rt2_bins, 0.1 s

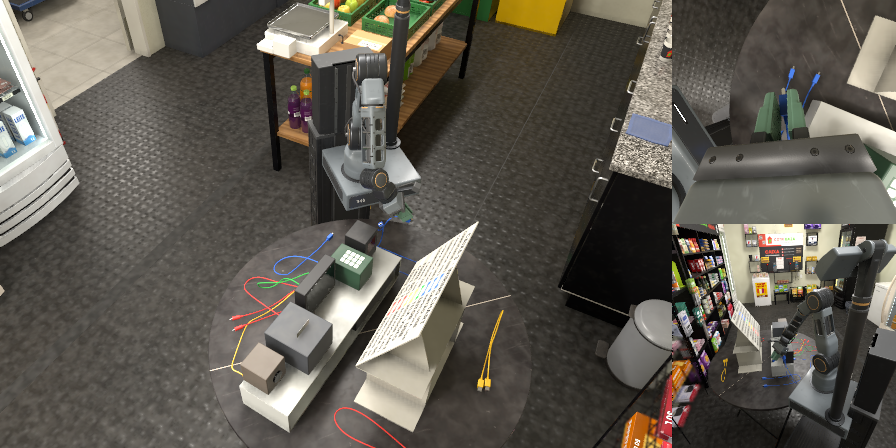R 392 27 240, 26 56 -79, 93 -36 5, 12. Base. Camera 1545 -642 1535, -66 24 -72, 33 94 1

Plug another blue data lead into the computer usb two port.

0 129 130 131 128 129 127 254 128 128 128
